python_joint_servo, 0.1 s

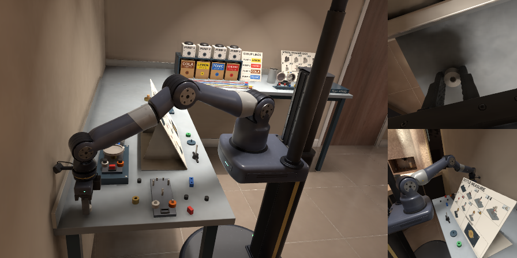R joints -20 81 29 0 70 20, 682 228 20, 0 0 -100, 0 -100 0, 25. Torso joints 593. Base. Camera 554 989 676, -22 -88 -43, -98 19 11
arm.servo_j([-0.350, 1.408, 0.509, 0.001, 1.221, 0.345])
arm.gripper.move(0.025)
torso.move(0.593)
base.move(0.000, 0.000, 0.000)

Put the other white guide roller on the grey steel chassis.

arm.servo_j([-0.350, 1.363, 0.528, 0.001, 1.248, 0.345])
arm.gripper.move(0.015)
